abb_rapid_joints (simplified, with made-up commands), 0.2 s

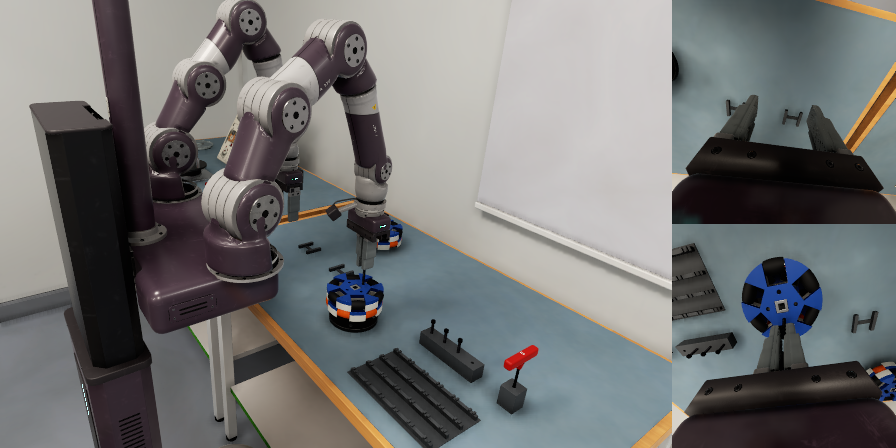R joints -12 25 19 114 0 23 13, 386 -122 145, -2 -1 -100, 1 100 -1, 9. L joints 0 30 -3 136 0 17 0, 356 187 163, 0 0 -100, 1 100 0, 70. Torso joints 772. Base. Camera -246 -859 669, 54 73 -41, 81 -58 4
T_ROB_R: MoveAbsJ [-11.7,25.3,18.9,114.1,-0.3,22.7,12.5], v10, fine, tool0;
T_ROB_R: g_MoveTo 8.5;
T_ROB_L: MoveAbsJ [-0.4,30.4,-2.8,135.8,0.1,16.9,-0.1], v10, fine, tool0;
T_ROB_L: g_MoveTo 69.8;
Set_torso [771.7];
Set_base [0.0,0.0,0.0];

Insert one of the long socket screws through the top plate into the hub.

T_ROB_R: MoveAbsJ [-11.6,27.8,20.3,113.0,-0.4,19.9,12.5], v100, fine, tool0;
T_ROB_R: g_MoveTo 0.0;
T_ROB_L: MoveAbsJ [-0.4,30.4,-2.8,135.7,0.1,16.9,-0.1], v10, fine, tool0;
